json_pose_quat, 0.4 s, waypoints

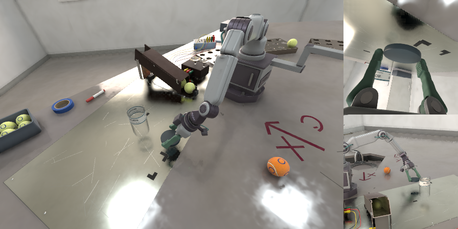R 564 -26 794, 30 -57 -77, 89 46 0, 82. Camera 822 289 1288, -48 -55 -68, -71 70 -6
{"arm": {"position": [0.564, -0.026, 0.794], "rotation": [0.292, 0.487, 0.804, -0.175], "gripper": 0.082}}

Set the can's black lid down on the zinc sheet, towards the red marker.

{"arm": {"position": [0.572, -0.046, 0.887], "rotation": [0.291, 0.488, 0.803, -0.177], "gripper": 0.075}}
